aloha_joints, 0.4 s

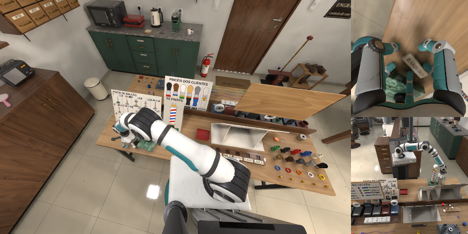R joints -62 69 72 2 39 94, 351 562 17, -2 1 -100, 83 -56 -2, 73, tips 0 -45 147, 42 -14 147, 26 36 147, -26 36 146, -42 -14 147. Torso joints 804. Base. Camera 12 194 936, 54 2 -84, 3 -100 0
[-1.084, 1.208, 1.248, 0.031, 0.682, 1.649, 0.46, 0.000, -0.045, 0.147, 0.042, -0.014, 0.147, 0.026, 0.036, 0.147, -0.026, 0.036, 0.146, -0.042, -0.014, 0.147, 0.804, 0.000, 0.000, 0.000]

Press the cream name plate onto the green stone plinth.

[-1.084, 1.216, 1.243, 0.031, 0.678, 1.649, 0.45, 0.000, -0.043, 0.147, 0.040, -0.013, 0.147, 0.025, 0.035, 0.147, -0.026, 0.035, 0.147, -0.041, -0.013, 0.147, 0.804, 0.000, 0.000, 0.000]
